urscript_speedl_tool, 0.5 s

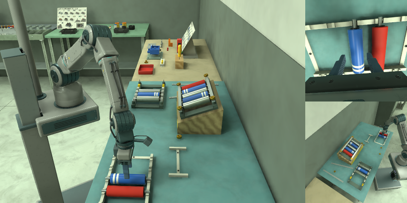R -117 718 813, 0 100 0, -7 0 -100, 54. Base. Camera 1637, -1 46 89, 100 3 0

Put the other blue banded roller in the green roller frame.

speedl(in_tool([-0.004, 0.007, 0.064, 0.00, 0.00, 0.00]), a=5)
rq_move(130)
set_base([0.000, 0.000, 0.000])
